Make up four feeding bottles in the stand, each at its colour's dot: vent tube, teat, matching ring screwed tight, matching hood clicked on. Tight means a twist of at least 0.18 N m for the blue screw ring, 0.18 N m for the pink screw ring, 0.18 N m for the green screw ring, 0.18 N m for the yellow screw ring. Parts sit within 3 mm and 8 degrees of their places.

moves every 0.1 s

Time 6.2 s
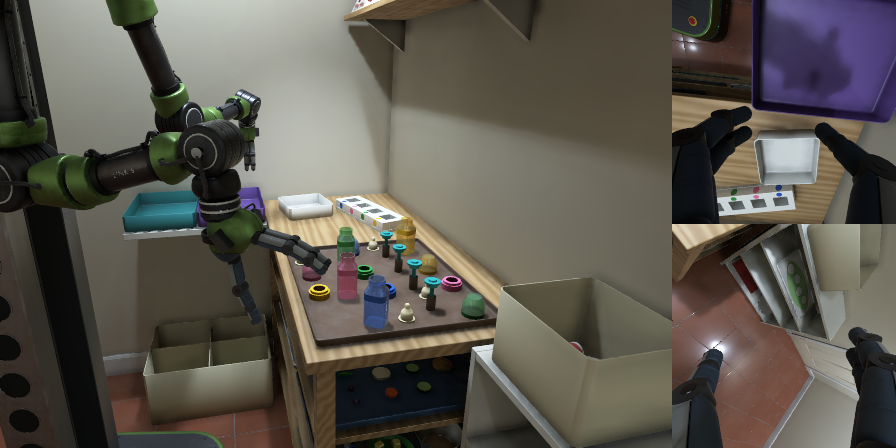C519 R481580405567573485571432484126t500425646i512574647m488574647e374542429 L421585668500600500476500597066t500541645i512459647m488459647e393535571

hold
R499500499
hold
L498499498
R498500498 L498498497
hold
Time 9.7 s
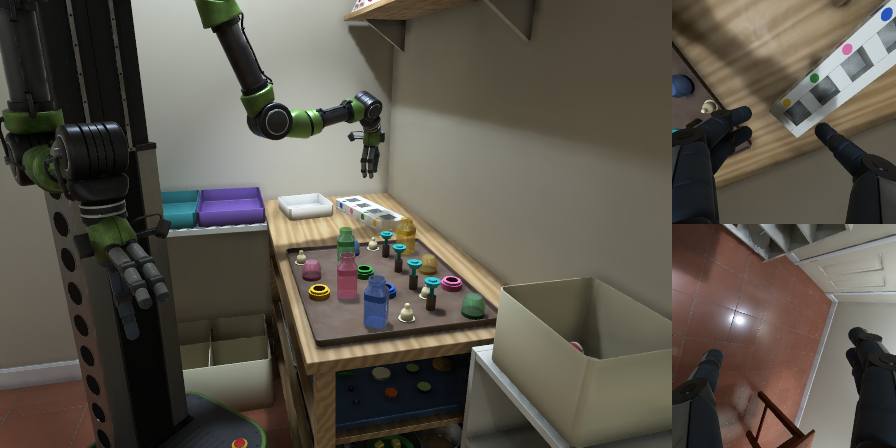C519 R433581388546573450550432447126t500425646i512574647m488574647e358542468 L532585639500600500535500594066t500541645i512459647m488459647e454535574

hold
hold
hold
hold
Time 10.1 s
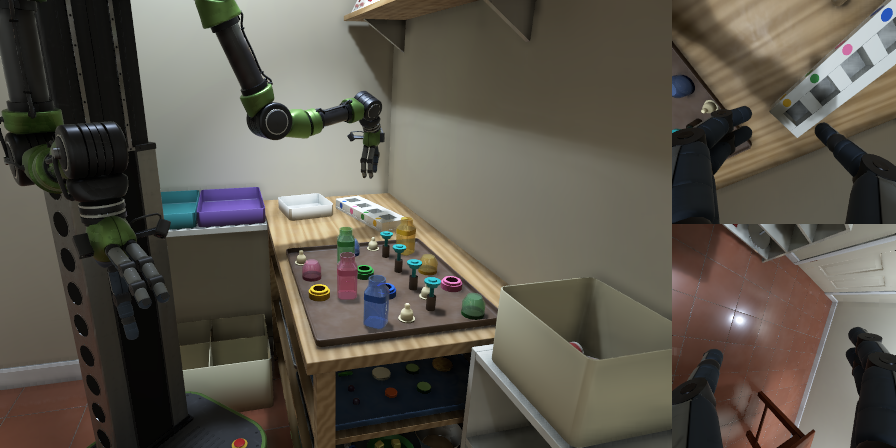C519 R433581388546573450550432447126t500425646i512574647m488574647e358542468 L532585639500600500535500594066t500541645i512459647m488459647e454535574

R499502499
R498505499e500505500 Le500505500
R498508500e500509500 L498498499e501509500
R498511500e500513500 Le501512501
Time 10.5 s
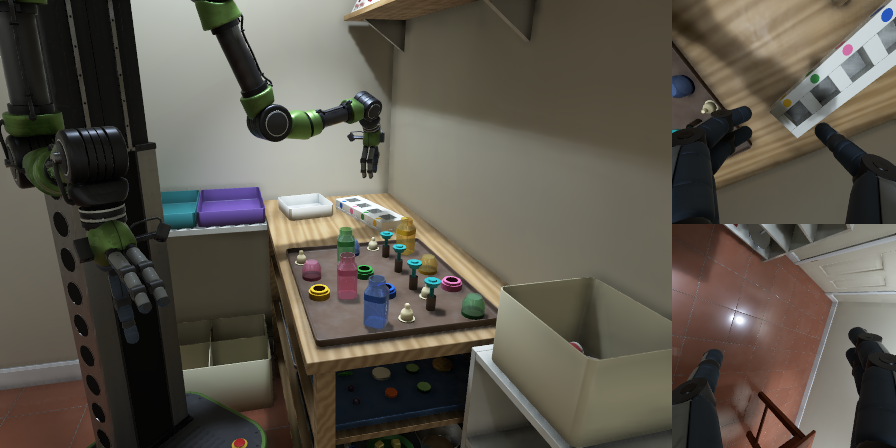C519 R433582388546573450550432446126t500425646i512574647m488574647e358543468 L531585639500600500535500594066t500541645i512459647m488459647e454536574

R499513500e500515500 Le502514501
R499516500e500517500 L499498500e502516502
R499519500e500520500 Le503518502
R499521499e500522500 Le503520502
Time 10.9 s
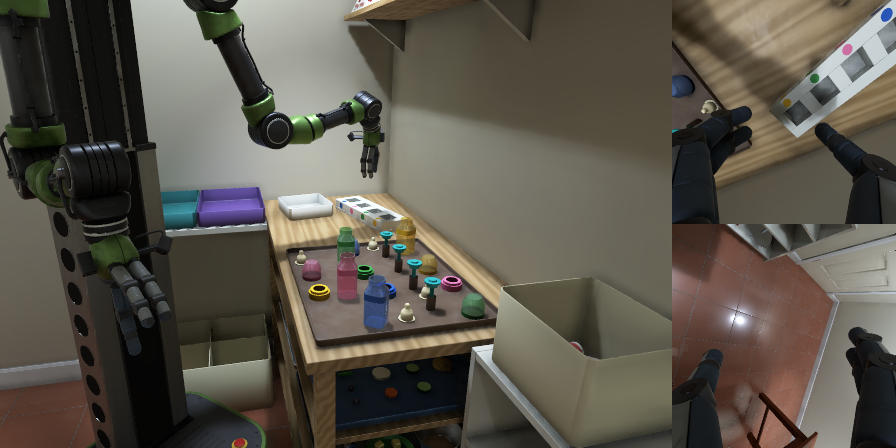C519 R433588388546573450550432447126t500425646i512574647m488574647e358548468 L531585639500600500535500594066t500541645i512459647m488459647e454541575

R498523499e500524500 Le504522503
R498525499e500526500 Le505523503
R499527500e500527500 L499498500e505524504
R499528500e500527500 Le506524504
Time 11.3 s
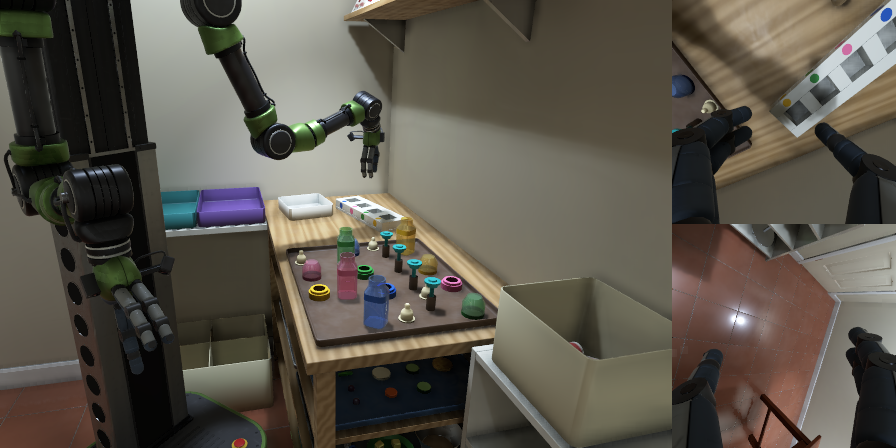C519 R433597388546573450550432447126t500425646i512574647m488574647e358557468 L532585639500600500535500594066t500541645i512459647m488459647e455549575

R499528500e500527500 Le506524504
R499528500e500527500 Le507523504
R498528500e500527500 Le507523505
R498528500e500527500 Le508523505
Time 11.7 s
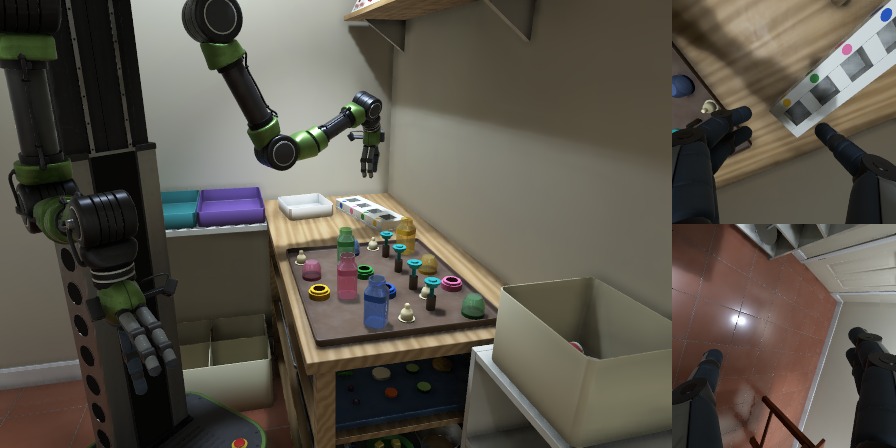C519 R433606388546573450550432447126t500425646i512574647m488574647e358566468 L532584639500600500535500594066t500541645i512459647m488459647e457557577

R498528500e500527500 Le508523505
R499527500e500527500 Le508522505
R499525500e501527499 Le508522506
R499523499e501527499 Le509521506
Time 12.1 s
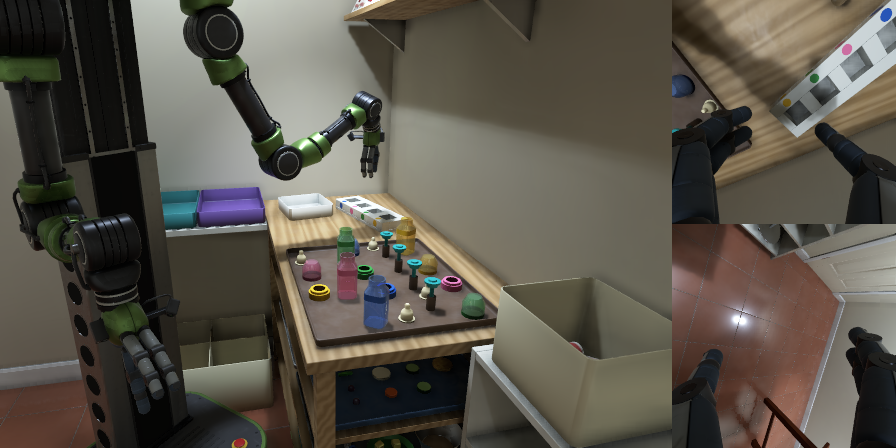C519 R433615388546573450550432447126t500425646i512574647m488574647e358575468 L532584639500600500535500594066t500541645i512459647m488459647e460565579

R499521499e501525499 Le508519506
R499519499e501521499 L498500500e507516505
R499516500e500518500 Le506513504
R499514500e500514500 Le505511503
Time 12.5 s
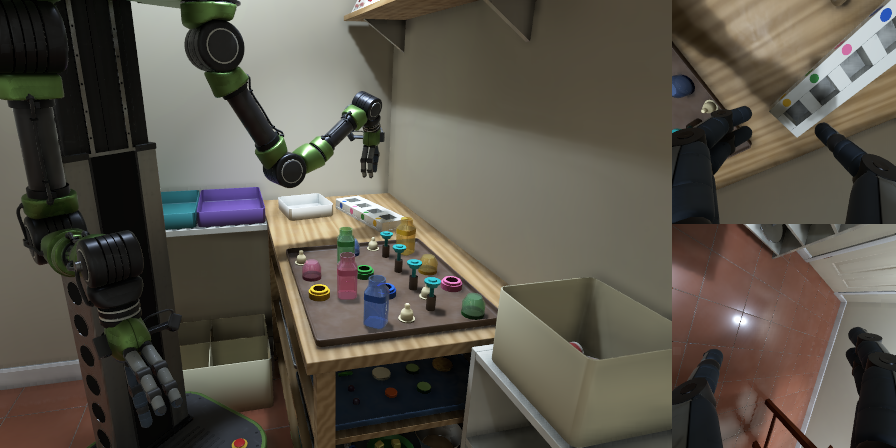C519 R433622388546573450550432447126t500425646i512574647m488574647e358582468 L532585639500600500535500594066t500541645i512459647m488459647e462570580

R499511500e500511500
R499508500e500508500
hold
hold
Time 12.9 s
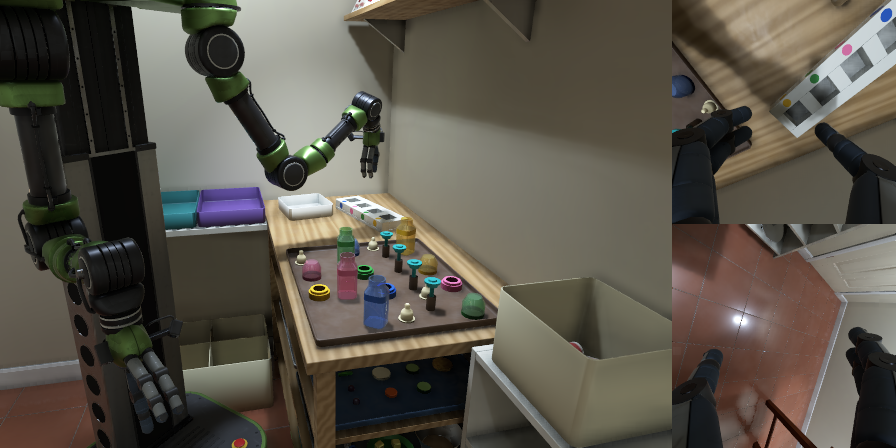C519 R433624388546573450550432447126t500425646i512574647m488574647e358585468 L531585639500600500535500594066t500541645i512459647m488459647e464573581

hold
L499500498t500499500i500501500m500501500
L503500490t500497500i500502500m500502500
L507500480500499500500t500489499i500508499m500508499
L513500466500498500500t500496500i500503500m500503500
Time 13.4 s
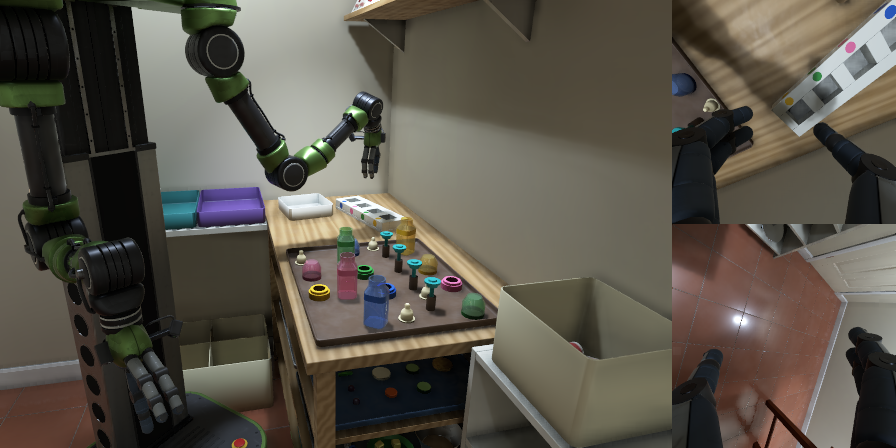C519 R433624388546573450550432447126t500425646i512574647m488574647e358585468 L533585636500600500535500594060t500538645i512461647m488461647e464573580

L518501454t500489499i500509499m500509499
L522502445500498500500t500504501i500499501m500499501
L524504441500498500500i500498500m500498500
L523504440500498500500
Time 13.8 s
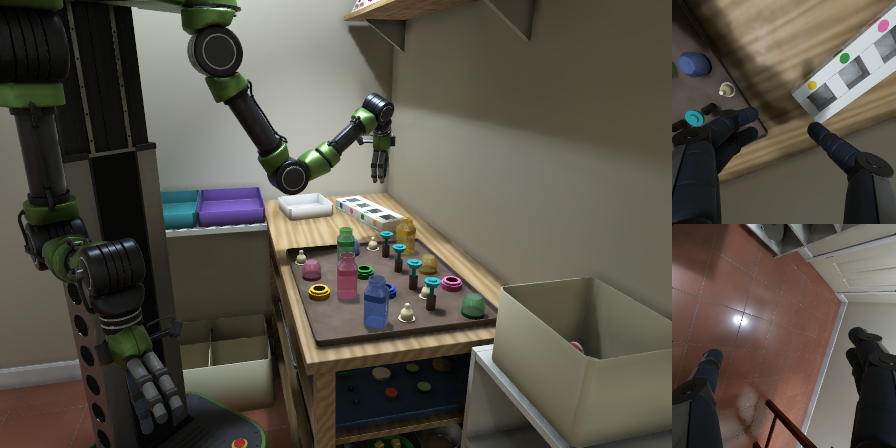C519 R433624388546573450550432447126t500425646i512574647m488574647e358585468 L538585622500600500533500594051t500534645i512465646m488465646e466574573

R498500500 L522505439500498500500
L521504439500498500500
L520504438499498500500
L521505439499498500500
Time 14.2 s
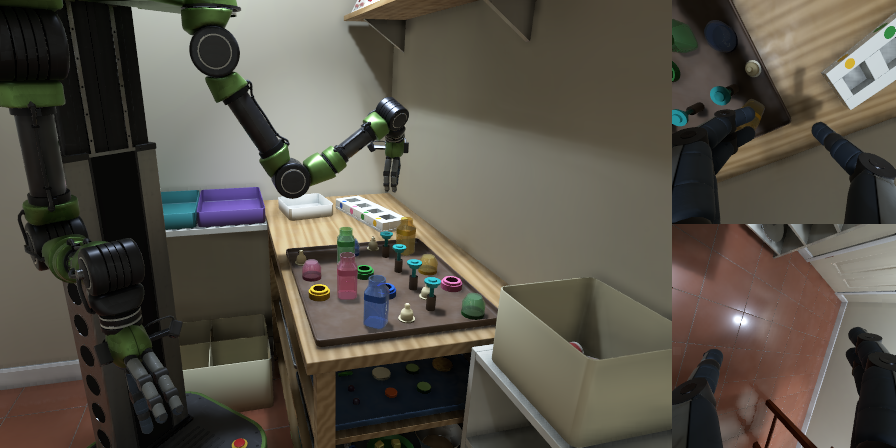C519 R433624388546573450550432447126t500425646i512574647m488574647e358585468 L547587599500600500531500595059t500538646i512462646m488462646e469574565

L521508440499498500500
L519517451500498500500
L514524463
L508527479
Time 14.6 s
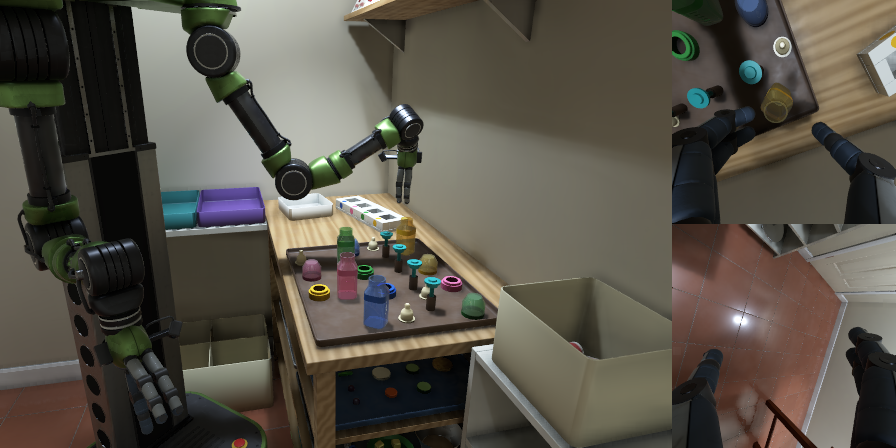C519 R433624388546573450550432446126t500425646i512574647m488574647e358585468 L554592582500600500529500596059t500538646i512462646m488462646e471573558

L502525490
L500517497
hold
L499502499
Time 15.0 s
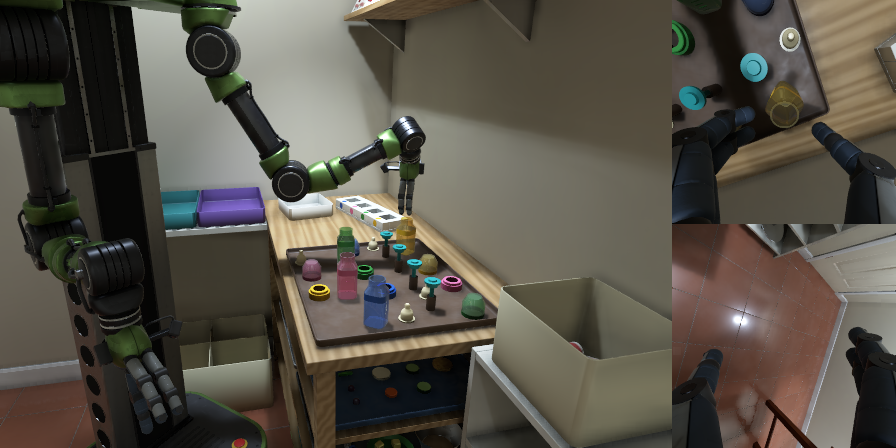C519 R433624388546573450550432447126t500425646i512574647m488574647e358585469 L555599580499600500528500596059t500538646i512462646m488462646e469574557

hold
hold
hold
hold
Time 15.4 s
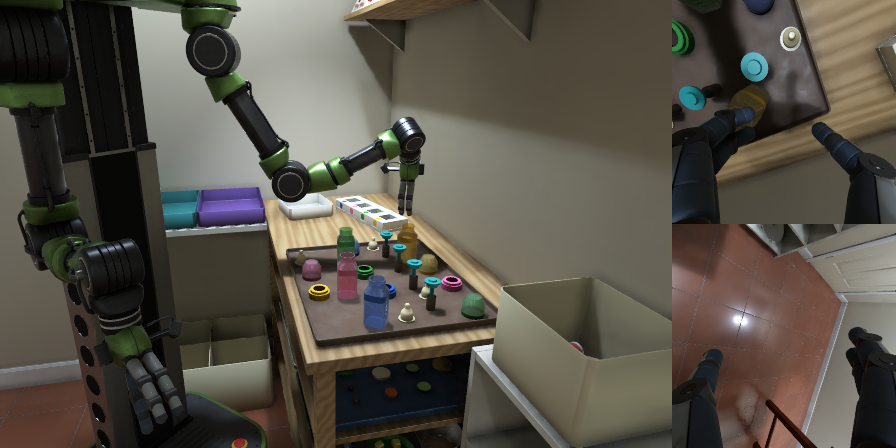C519 R433624388546573450550432446126t500425646i512574647m488574647e358585468 L555599579500600500528500596059t500538646i512462646m488462646e469574557

hold
hold
L499499495500499500500
L499498490
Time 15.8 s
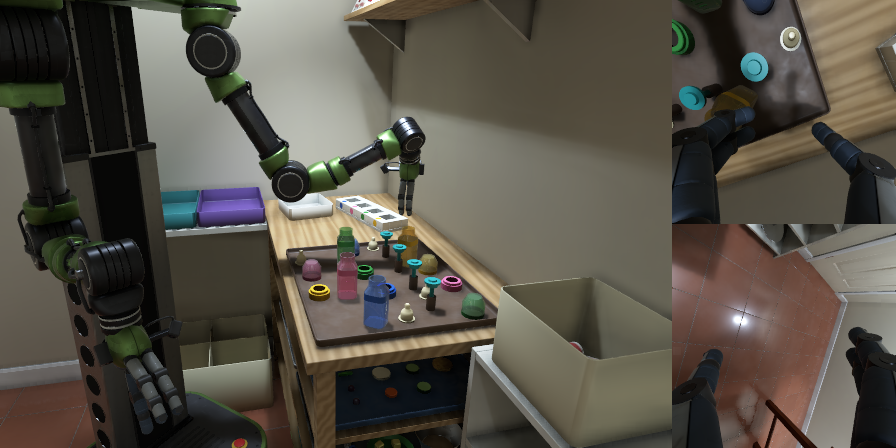C519 R433624388546573450550432447126t500425646i512574647m488574647e358585468 L555599579500600500528500596059t500538646i512462646m488462646e469574557

L498498482500499499500
L497499477500498499500
L496499472
L496500470500498500500
